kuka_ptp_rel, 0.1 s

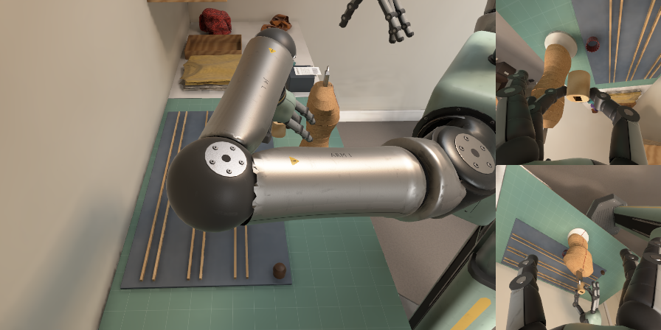R joints 168 34 -125 118 -79 61 -8, 368 -198 1255, -2 0 -100, -98 22 2, 126, tips 0 -76 145, 23 102 130, 0 74 147, -23 102 129. L joints 115 58 -95 133 -58 17 12, 439 95 1094, 16 -53 -83, 96 29 0, 30, tips 0 25 145, 23 -82 144, 0 -23 146, -23 -77 145. Torso joints 721. Base. Camera 85 694 1575, 45 -59 -67, -80 -60 0

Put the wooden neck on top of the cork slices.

R: PTP_REL {A1 -0.06, A2 0.06, A3 0.04, A4 0.10, A5 0.08, A6 -0.08, A7 0.13}
L: PTP_REL {A1 2.22, A2 -1.04, A3 1.51, A4 -1.30, A5 -1.12, A6 3.13, A7 1.09}
L: GRIP(14.7)
